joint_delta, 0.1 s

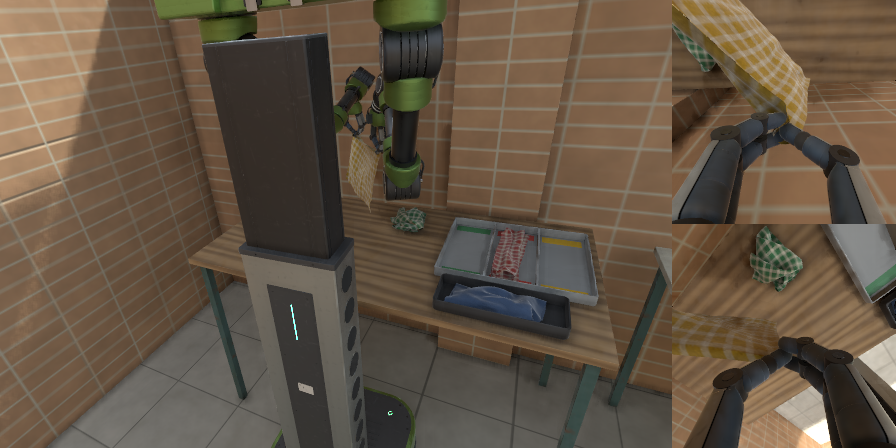R joints -22 16 120 19 -99 160, 502 -2 354, 0 -1 -100, -62 -79 0, 0, tips 0 0 140, 12 2 143, -12 4 145. L joints -11 41 76 -42 -102 -100, 724 175 351, 20 -3 -98, 18 98 1, 0, tips 0 4 141, 12 -6 144, -12 -6 144. Torso joints 804. Base. Camera -766 -419 771, 79 39 -47, 40 -91 -8

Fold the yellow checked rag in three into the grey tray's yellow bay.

R506498503505499498500t500514492i500490495m500486493 L495504492495499502500t500486492i500512494m500513493 B504467458
